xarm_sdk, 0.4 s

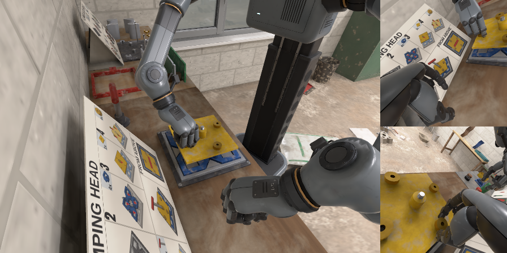R 612 61 858, 0 0 -100, -14 99 0, 9, tips 14 29 123, 25 64 124, 6 44 71, -13 40 64. L 686 327 915, 0 0 -100, -57 82 0, 24, tips 17 -19 124, 26 -74 125, 6 -44 75, -13 -41 66. Camera 906 402 1324, -51 -55 -66, -75 66 2
right.set_servo_cartesian([612.2, 61.0, 858.3, -179.8, -0.2, -172.0])
right.set_gripper_position(77)
right.move_thumb(13.6, 28.6, 123.1)
right.move_index(25.1, 63.9, 124.4)
right.move_middle(5.6, 43.7, 71.1)
right.move_ring(-13.2, 40.1, 63.6)
left.set_servo_cartesian([685.9, 327.4, 914.9, 179.9, 0.0, -145.2])
left.set_gripper_position(210)
left.move_thumb(16.7, -18.6, 123.6)
left.move_index(26.0, -73.7, 124.6)
left.move_middle(5.6, -43.7, 74.7)
left.move_ring(-13.1, -40.5, 66.3)

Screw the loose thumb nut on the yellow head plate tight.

right.set_servo_cartesian([613.3, 61.5, 859.0, -179.8, -0.1, -172.0])
right.set_gripper_position(0)
right.move_thumb(20.6, 54.6, 114.1)
right.move_index(23.1, 38.9, 114.4)
right.move_middle(5.6, 43.8, 67.0)
right.move_ring(-13.2, 40.1, 59.5)
left.set_servo_cartesian([686.1, 327.9, 914.7, 179.9, 0.0, -145.2])
left.set_gripper_position(213)
left.move_thumb(16.6, -18.8, 123.6)
left.move_index(25.7, -73.6, 124.6)
left.move_middle(5.6, -43.7, 74.8)
left.move_ring(-13.3, -40.5, 66.4)
